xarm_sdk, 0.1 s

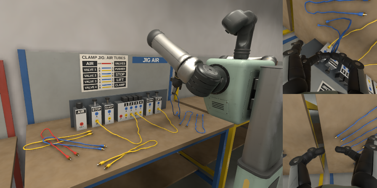R 433 -466 185, 9 0 -100, 0 100 0, 24, tips 0 -22 129, 23 100 132, 0 20 130, -23 99 132. L 541 -95 235, 40 -24 -88, -42 81 -41, 0, tips 0 10 132, 23 -77 145, 0 -5 133, -23 -77 145. Base. Camera -337 809 527, 80 -54 -25, -55 -83 4
right.set_servo_cartesian([433.0, -466.2, 185.4, -179.9, 5.1, -179.8])
right.set_gripper_position(165)
right.move_thumb(0.0, -21.8, 128.7)
right.move_index(23.0, 99.7, 131.8)
right.move_middle(0.0, 20.3, 130.5)
right.move_ring(-23.0, 99.4, 132.0)
left.set_servo_cartesian([541.3, -95.3, 235.1, -155.1, 12.9, -146.6])
left.set_gripper_position(0)
left.move_thumb(0.0, 10.2, 132.1)
left.move_index(23.0, -77.0, 145.4)
left.move_middle(0.0, -5.0, 132.8)
left.move_ring(-23.0, -77.4, 145.2)
base.move(0.0, 0.0, 0.0)

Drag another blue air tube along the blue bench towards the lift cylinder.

right.set_servo_cartesian([433.0, -465.7, 185.5, -179.8, 5.1, -179.8])
right.move_thumb(0.0, -22.0, 128.5)
right.move_index(23.0, 103.2, 128.4)
right.move_middle(0.0, 20.2, 130.6)
right.move_ring(-23.0, 102.9, 127.9)
left.set_servo_cartesian([520.8, -63.6, 200.1, -158.7, 12.3, -146.6])
left.move_thumb(0.0, -3.8, 122.0)
left.move_index(23.0, -76.4, 145.7)
left.move_middle(0.0, 13.4, 119.3)
left.move_ring(-23.0, -76.6, 145.2)
base.move(0.1, 0.0, 0.0)
